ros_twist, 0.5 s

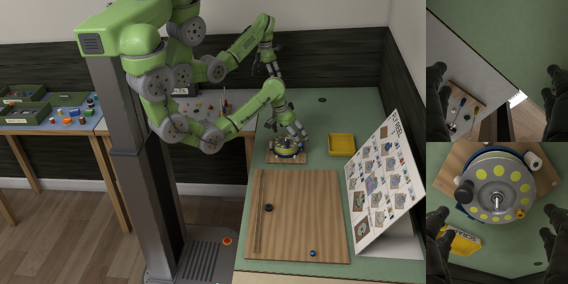R 455 182 83, 22 23 -95, -73 68 0, 124, tips 19 -71 147, 18 70 147, -18 70 147, -18 -70 147. L 333 485 179, 0 0 -100, 70 -71 0, 126, tips 18 74 147, 18 -74 147, -18 -74 147, -18 74 147. Base. Camera 538 -1178 1041, -24 78 -58, 97 21 -12

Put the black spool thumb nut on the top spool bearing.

right_twist: {linear: {x: 0.000, y: -0.008, z: 0.032}, angular: {x: 0.00, y: 0.00, z: -0.01}}
right_gripper: {position: 0.126}
right_thumb: {thumb_x: 0.000, thumb_y: 0.004, thumb_z: 0.001}
right_index: {index_x: 0.000, index_y: -0.002, index_z: 0.000}
right_middle: {middle_x: 0.000, middle_y: -0.003, middle_z: 0.000}
right_ring: {ring_x: 0.000, ring_y: 0.003, ring_z: 0.000}
left_twist: {linear: {x: 0.000, y: 0.000, z: 0.000}, angular: {x: 0.00, y: 0.00, z: 0.00}}
left_gripper: {position: 0.126}
left_thumb: {thumb_x: 0.000, thumb_y: 0.000, thumb_z: 0.000}
left_index: {index_x: 0.000, index_y: 0.000, index_z: 0.000}
left_middle: {middle_x: 0.000, middle_y: 0.000, middle_z: 0.000}
left_ring: {ring_x: 0.000, ring_y: 0.000, ring_z: 0.000}
cmd_vel: {linear: {x: 0.000, y: 0.000}, angular: {z: 0.000}}
